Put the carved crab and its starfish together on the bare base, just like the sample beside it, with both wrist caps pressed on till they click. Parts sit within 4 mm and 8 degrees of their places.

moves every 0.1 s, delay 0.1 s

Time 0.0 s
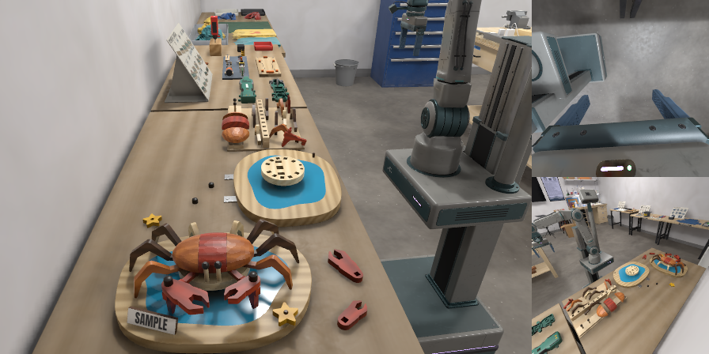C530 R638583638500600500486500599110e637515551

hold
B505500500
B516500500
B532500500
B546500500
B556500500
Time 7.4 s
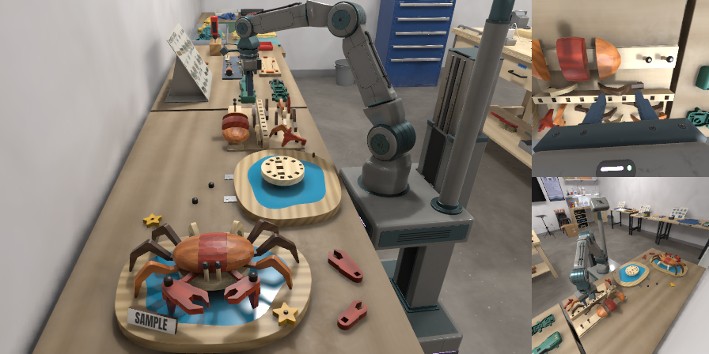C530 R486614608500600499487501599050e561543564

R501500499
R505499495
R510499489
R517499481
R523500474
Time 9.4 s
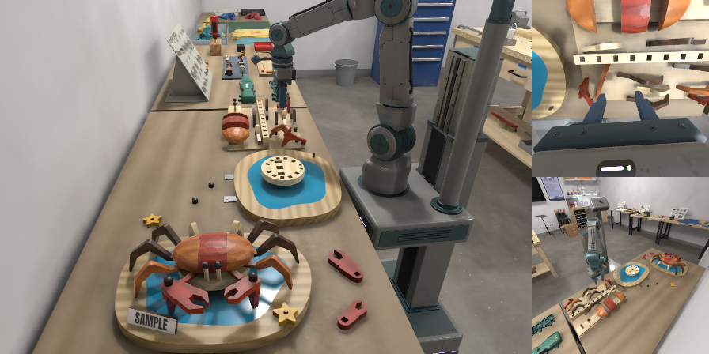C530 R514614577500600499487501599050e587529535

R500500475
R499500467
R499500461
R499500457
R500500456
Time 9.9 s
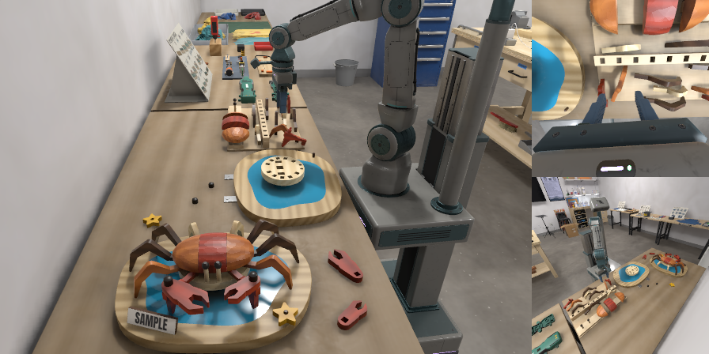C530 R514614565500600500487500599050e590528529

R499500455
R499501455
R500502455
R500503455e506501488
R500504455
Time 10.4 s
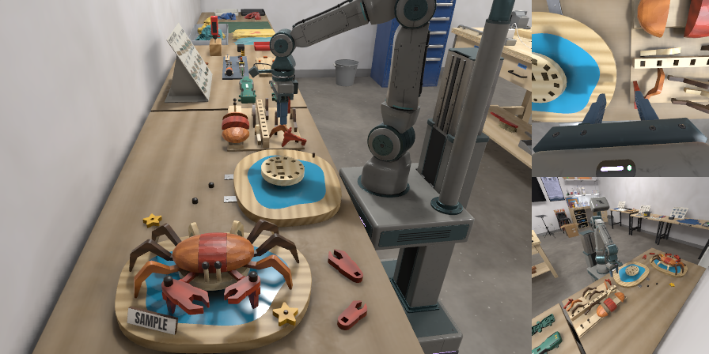C530 R514614540500600500487500599050e595528523

R500506456
R500507455
R500507456
R500507456
R500506460
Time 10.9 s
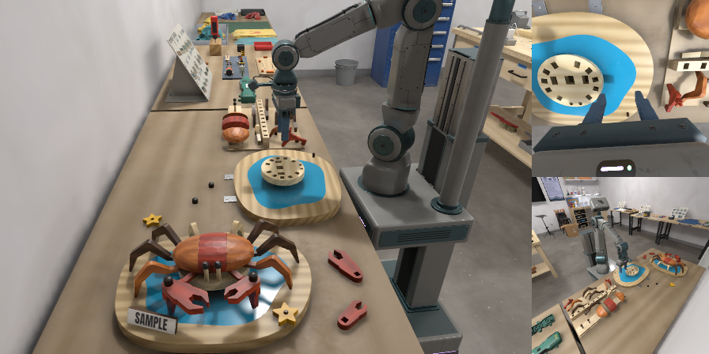C530 R514617516500600500487500599050e596528520

R500505464
R500504472
R500503479
R500501489
hold
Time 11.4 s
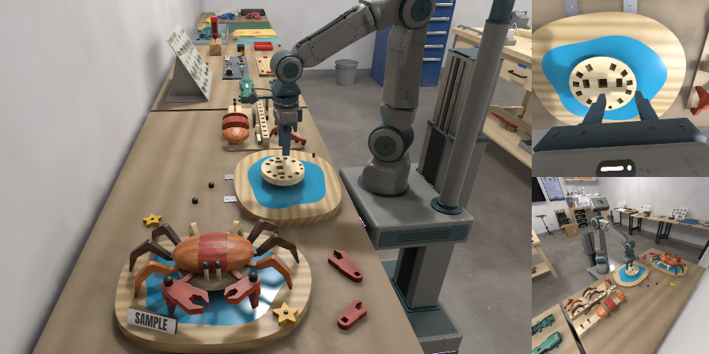C530 R514620500500600500487500599050e592528522

R500500500
hold
R500500499500499500503
R498497494500498501500
R495493487500495501506
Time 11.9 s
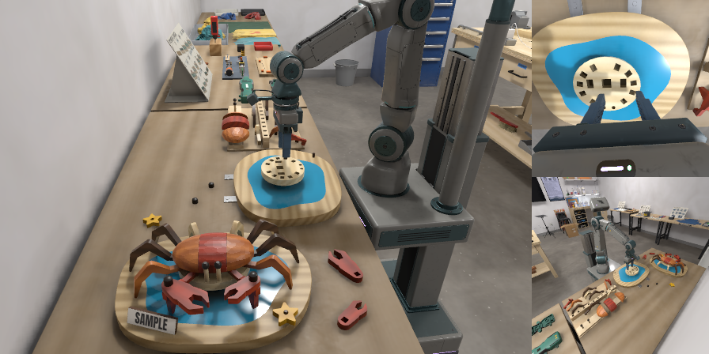C530 R514620498500600500486500599053e592528522

R492488478500492501500
R490485471500490501509
R488483465499488501500
R487484461499487502506
R485487458499487502500
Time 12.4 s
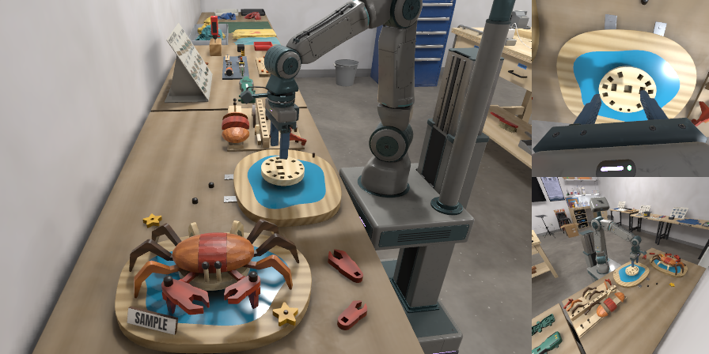C530 R509613484498600499470501595074e585529525

R485491456499486502507e457509509
R483495456498485502500
R484498456498485502505
R484500455498486502500
R484502456498486502506
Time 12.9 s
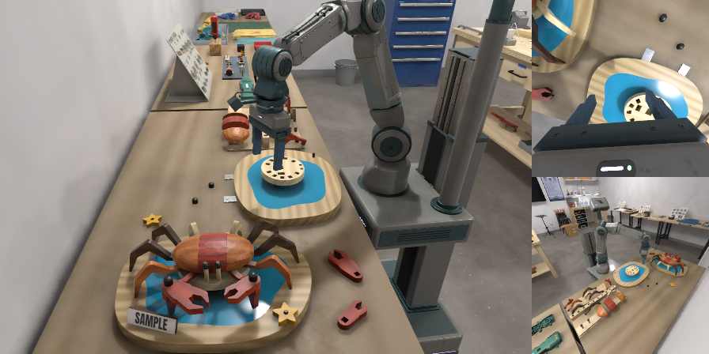C530 R501609462495600496446501584086e564534528

R483502457498486501500
R484501457498486502505
R484502456498486502500
R484502456498486502506
R484502455498486502500e471527471
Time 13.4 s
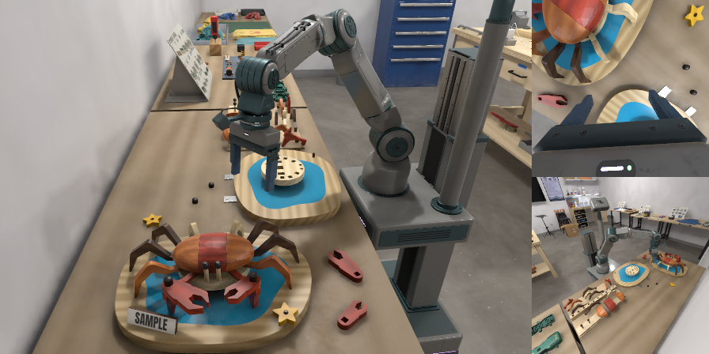C530 R492610439494600492427501568103e545544518

R485502456499486502505
R486502460499487502500
R488502464498489502500
R490501472498491502500
R492500480499494501500
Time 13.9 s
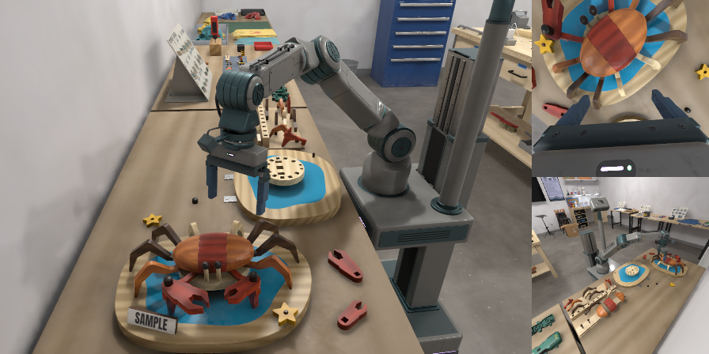C530 R485611420494599489414501551108e533558502

R495500490
R499500497500499500500
hold
hold
R502499507499503500500
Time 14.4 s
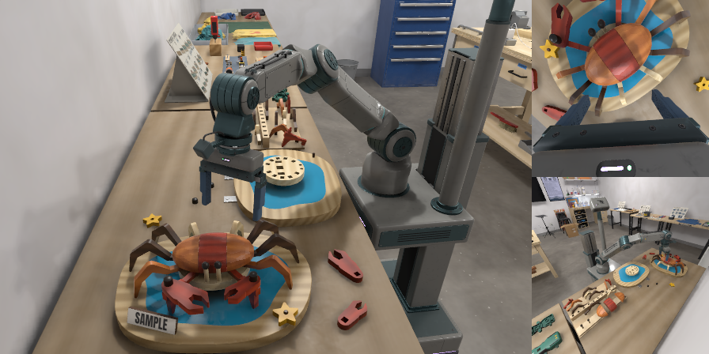C530 R483611414494599488411500546108e531562496

R504497515500506500494
R506496525500510500500
R508496531500513500493
R509496539500516499500e516475533
R510495543501518499494
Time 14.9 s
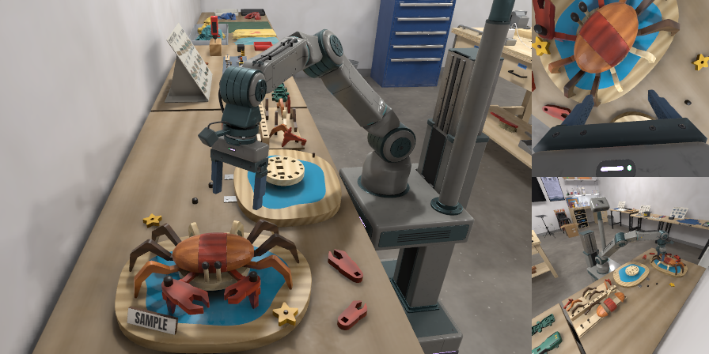C530 R486610425492599489420500559095e535554505

R511496544501519499500
R512495543501518499493
R511495544501518499500e528479526
R510495544501518499494
R511496544500518499500
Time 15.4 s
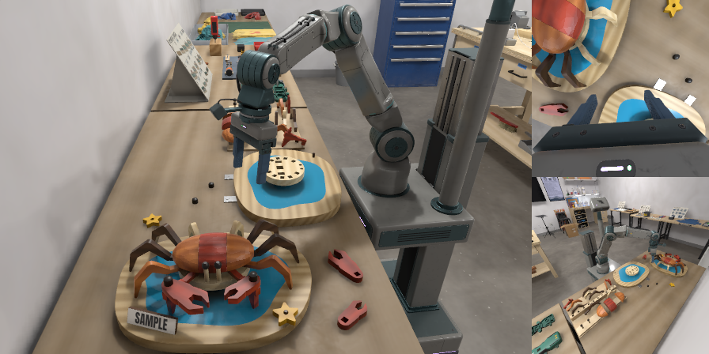C530 R491608448490599493443500582076e548542521

R512496544500518499493
R512497544501519499500
R511498543501519499496
R511499542501518499500
R510500542501518500496
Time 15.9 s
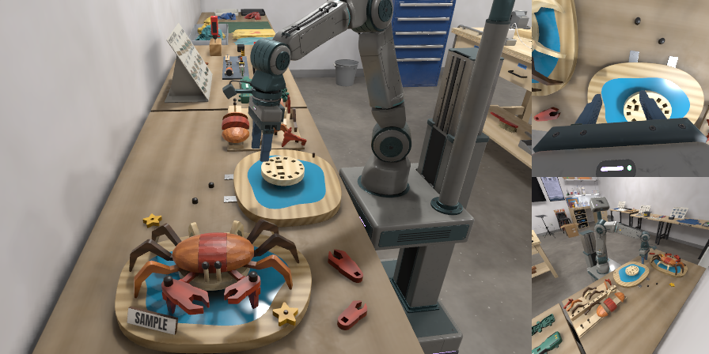C530 R497607468489599496471501596065e568532527

R510500540501518501500
R510501539501518501496
R510502539501518500500
R510502539501518500497
R510502539502518501500
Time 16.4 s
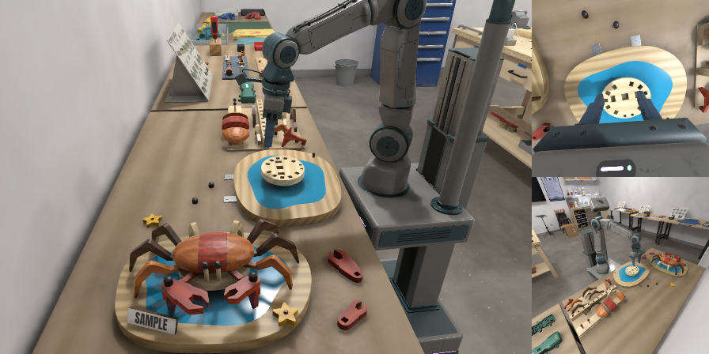C530 R503607491488599501506500600054e587529524

R510503539502518501496
R509504539501518501500
R509504538501518501497
R509504538501519501500e514501489
R510504538501519501496
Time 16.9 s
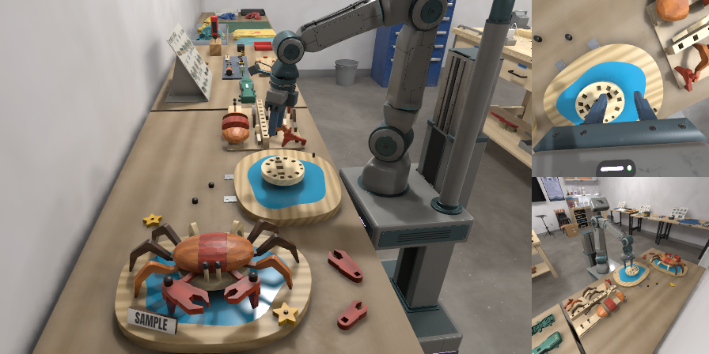C530 R507609509487599506535498594047e599528519

R510504539501518501500
R510503539501518501496
R509503539501518501500
R510504538501518500497
R510504538501518500500
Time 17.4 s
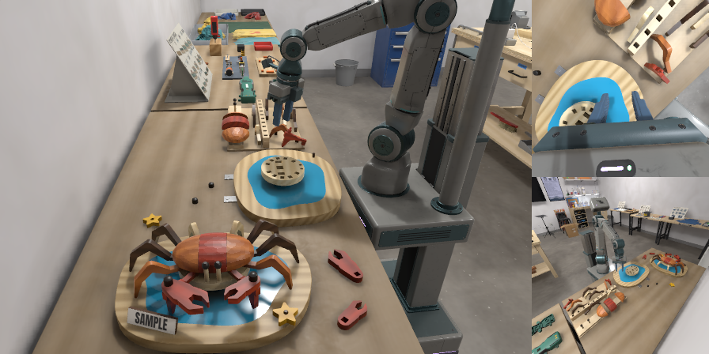C530 R512611529488599511564499577039e603529515

R510504539501518501496
R510504538501518501500
R510504538501519501496
R509504539502519501500
R510504539502518501497
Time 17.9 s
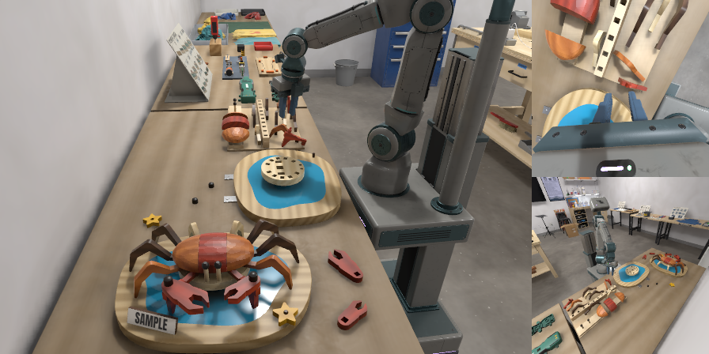C530 R518613551492598516587499549028e603529515

R511504538501518501500
R511504537501518501496
R509505538501518501500
R508506539501517501500
R508509540501513501500
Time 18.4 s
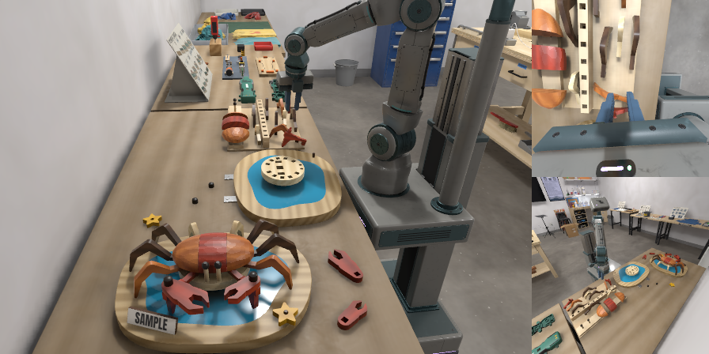C530 R523615571496598520598500518021e599528519

R508510541501508500500
R506512540500504500500
R504514537
R502513529
R502509521501500500500
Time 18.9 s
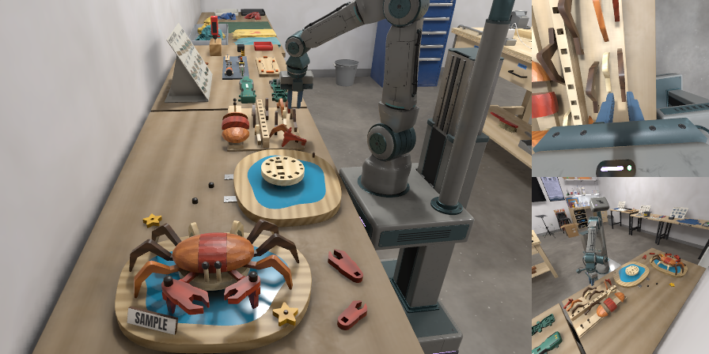C530 R526621589498598520600500507021e592528529

R501504511
hold
hold
hold
R499503501
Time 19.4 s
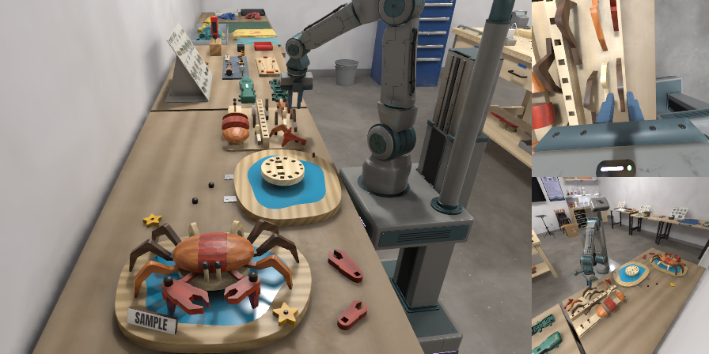C530 R527623595498598521600500507021e590528533

R500506502
R500510502
R501512503
R501514503
R501514504
